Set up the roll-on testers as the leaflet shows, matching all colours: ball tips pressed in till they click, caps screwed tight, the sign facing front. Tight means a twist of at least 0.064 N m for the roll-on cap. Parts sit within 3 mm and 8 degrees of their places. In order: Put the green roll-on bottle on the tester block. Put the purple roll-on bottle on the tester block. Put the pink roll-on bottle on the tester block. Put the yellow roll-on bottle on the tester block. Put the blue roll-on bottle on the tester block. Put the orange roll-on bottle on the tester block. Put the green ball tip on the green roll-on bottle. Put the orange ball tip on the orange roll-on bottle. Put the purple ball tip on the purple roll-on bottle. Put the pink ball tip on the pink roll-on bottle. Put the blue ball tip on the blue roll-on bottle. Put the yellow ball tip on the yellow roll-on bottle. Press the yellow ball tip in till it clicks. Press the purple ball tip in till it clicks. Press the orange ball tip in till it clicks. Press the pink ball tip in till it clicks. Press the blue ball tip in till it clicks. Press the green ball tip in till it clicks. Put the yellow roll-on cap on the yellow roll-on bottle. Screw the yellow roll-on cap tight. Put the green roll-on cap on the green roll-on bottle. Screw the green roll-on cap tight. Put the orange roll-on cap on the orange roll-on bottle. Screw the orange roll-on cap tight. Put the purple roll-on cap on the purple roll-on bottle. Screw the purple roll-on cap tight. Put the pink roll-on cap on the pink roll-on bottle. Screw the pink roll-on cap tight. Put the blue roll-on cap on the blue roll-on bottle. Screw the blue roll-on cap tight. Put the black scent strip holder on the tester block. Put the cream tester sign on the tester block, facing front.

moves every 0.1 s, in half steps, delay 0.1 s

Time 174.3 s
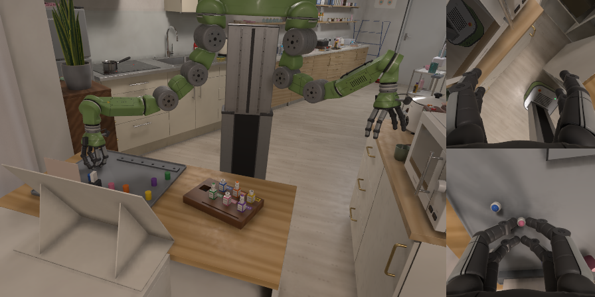C525 R370662535495599487593500464011t519488647i518516647m482506647r482492647e442599580 L661605518514598484409506458126t518574647i518426647m482426647r482574647e608584577

Rt500507498i500491497m500492496r500508496
R501494501
R501492501i500491497
R500488503
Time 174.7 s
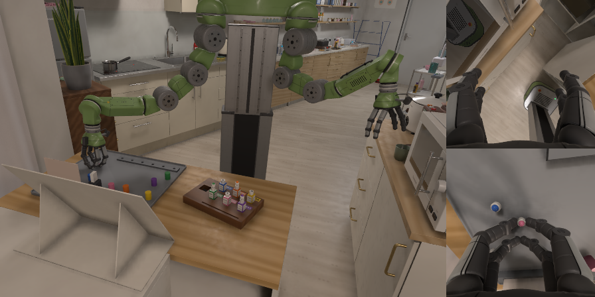C525 R370662535495599487593500464009t519489647i518515646m482505646r482493646e442599580 L661605518514598484409506458126t518574647i518426647m482426647r482574647e608584577

R503482503t500506497m500492496
R503472503
R501466501
R501470501
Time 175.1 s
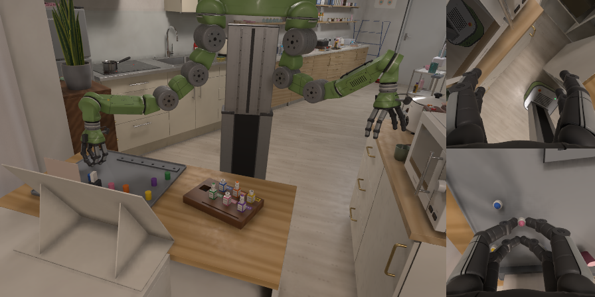C525 R370658536495599487593500464009t519489647i518515646m482505646r482493646e442599580 L661605518514598484409506458126t518574647i518426647m482426647r482574647e608584577

R503478500
hold
R501496501
hold
